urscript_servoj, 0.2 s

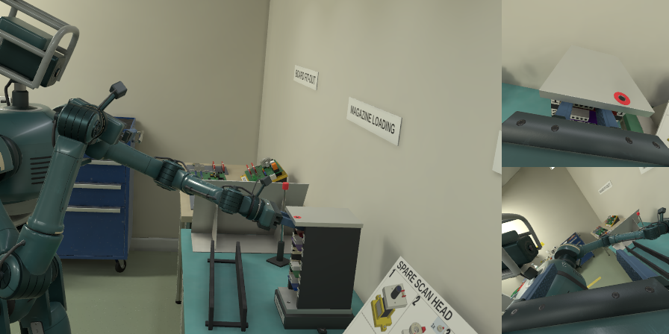R joints 55 26 -3 118 -56 86 11, 315 -96 588, -24 96 -12, 89 17 -41, 110. L joints 55 39 -61 83 -6 -60 -102, 697 321 279, 89 35 -29, 37 -93 0, 35. Torso joints 501. Base. Camera 906 -1202 798, -23 95 -23, 97 25 8
servoj([0.9539, 0.4466, -0.0546, 2.0509, -0.9810, 1.4995, 0.1880]) # right
rq_move(0) # right
servoj([0.9566, 0.6870, -1.0605, 1.4507, -0.1103, -1.0473, -1.7748]) # left
rq_move(174) # left
set_torso([0.501])
set_base([0.000, 0.000, 0.0000])

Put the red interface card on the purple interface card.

servoj([0.9541, 0.4453, -0.0567, 2.0474, -0.9825, 1.5003, 0.1857]) # right
servoj([0.9586, 0.6831, -1.0618, 1.4344, -0.1243, -1.0338, -1.7703]) # left
rq_move(204) # left
